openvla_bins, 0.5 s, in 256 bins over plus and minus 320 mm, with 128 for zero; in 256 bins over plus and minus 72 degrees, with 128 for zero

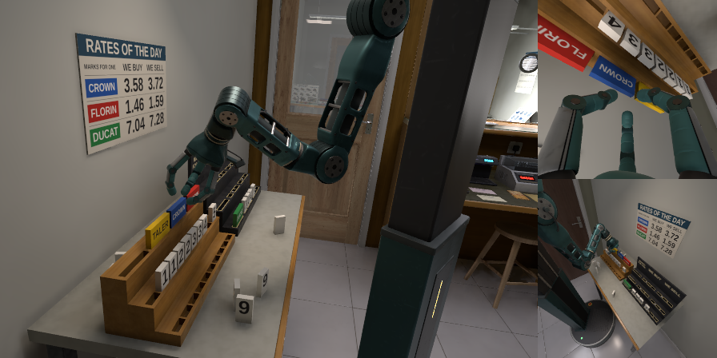R -199 33 800, -52 84 15, 5 21 -98, 34, tips 0 -25 152, 22 13 152, -22 13 152. Base. Camera 503, 7 -95 -31

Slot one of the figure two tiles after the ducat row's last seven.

130 158 116 167 116 88 60 128 128 128 128 128 128 128 128 128 128 128 128
